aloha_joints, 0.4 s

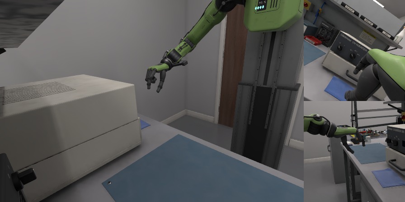R joints -28 54 120 -26 56, 446 -325 1009, 46 6 -89, 89 0 46, 30, tips 15 15 124, 15 77 125, 7 44 74, -10 41 66. Torso joints 845. Camera 915 188 1182, -63 -71 -32, -73 68 -7
[-0.485, 0.936, 2.086, -0.456, 0.974, 0.32, 0.015, 0.015, 0.124, 0.015, 0.077, 0.125, 0.007, 0.044, 0.074, -0.010, 0.041, 0.066, 0.845]

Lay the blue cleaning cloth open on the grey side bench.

[-0.220, 0.528, 1.919, -0.640, 0.595, 0.28, 0.015, 0.018, 0.124, 0.015, 0.076, 0.125, 0.006, 0.044, 0.074, -0.010, 0.040, 0.066, 0.845]
